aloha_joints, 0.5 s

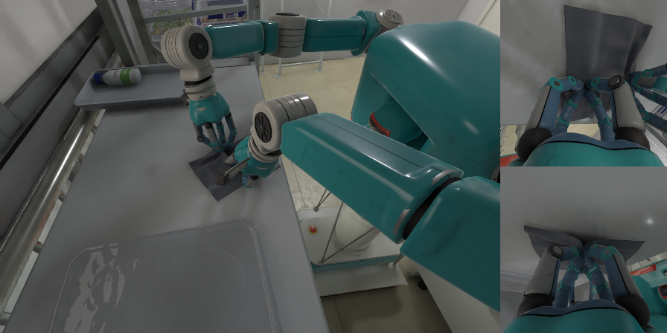R joints 103 13 -60 36 102 -99 -125, 549 22 945, -18 25 -95, -97 10 21, 3, tips 0 -9 121, 8 0 120, 0 7 120, -4 0 119. L joints 113 57 -95 105 -74 52 61, 502 88 929, 24 -35 -90, 95 -10 29, 11, tips 0 14 121, 10 0 119, 0 -10 119, -9 0 120. Torso joints 312. Camera 523 410 1328, -6 -64 -77, -99 12 -2
[1.968, 0.989, -1.650, 1.840, -1.300, 0.913, 1.059, 0.09, 0.000, 0.014, 0.121, 0.010, 0.000, 0.119, 0.000, -0.010, 0.119, -0.009, 0.000, 0.120, 1.802, 0.232, -1.048, 0.631, 1.777, -1.733, -2.186, 0.02, 0.000, -0.009, 0.121, 0.008, 0.000, 0.120, 0.000, 0.007, 0.120, -0.004, 0.000, 0.119, 0.312]

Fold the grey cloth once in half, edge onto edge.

[1.963, 0.997, -1.654, 1.853, -1.306, 0.909, 1.063, 0.00, 0.000, 0.005, 0.119, 0.001, 0.000, 0.117, 0.000, -0.002, 0.117, 0.001, 0.000, 0.117, 1.804, 0.229, -1.048, 0.623, 1.777, -1.734, -2.190, 0.00, 0.000, 0.001, 0.115, -0.008, 0.000, 0.110, 0.000, -0.008, 0.110, 0.008, 0.000, 0.111, 0.312]
